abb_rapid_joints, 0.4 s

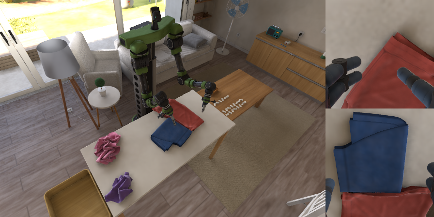R joints 19 16 130 19 -108 162, 498 -348 1023, 0 1 -100, -98 -19 0, 126, tips 0 -75 146, 12 74 146, -12 74 147. L joints -8 23 96 34 -94 132, 606 67 926, 0 0 -100, 40 -92 0, 50, tips 0 34 146, 12 -34 147, -12 -32 147. Torso joints 599. Base. Camera 1020 -1048 2140, -42 51 -75, 73 68 5
T_ROB_R: MoveAbsJ [18.6,15.8,129.8,19.0,-108.1,162.0], vmax, fine, tool0;
T_ROB_R: g_MoveTo 126.1;
T_ROB_R: Set_thumb [0.0,-74.6,145.6];
T_ROB_R: Set_index [11.5,74.0,146.4];
T_ROB_R: Set_middle [-11.5,74.1,146.7];
T_ROB_L: MoveAbsJ [-7.6,23.2,96.0,34.5,-94.4,131.8], vmax, fine, tool0;
T_ROB_L: g_MoveTo 49.9;
T_ROB_L: Set_thumb [0.0,33.5,145.7];
T_ROB_L: Set_index [11.5,-34.4,146.9];
T_ROB_L: Set_middle [-11.5,-32.5,146.6];
Set_torso [598.8];
Set_base [0.0,0.0,0.0];

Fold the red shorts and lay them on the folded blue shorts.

T_ROB_R: Set_thumb [0.0,-74.8,145.5];
T_ROB_R: Set_index [11.5,74.1,146.4];
T_ROB_R: Set_middle [-11.5,74.3,146.2];
T_ROB_L: MoveAbsJ [-8.0,26.1,83.7,39.8,-95.5,114.0], vmax, fine, tool0;
T_ROB_L: g_MoveTo 33.8;
T_ROB_L: Set_thumb [0.0,22.1,143.7];
T_ROB_L: Set_index [11.5,-24.9,146.0];
T_ROB_L: Set_middle [-11.5,-23.3,145.7];
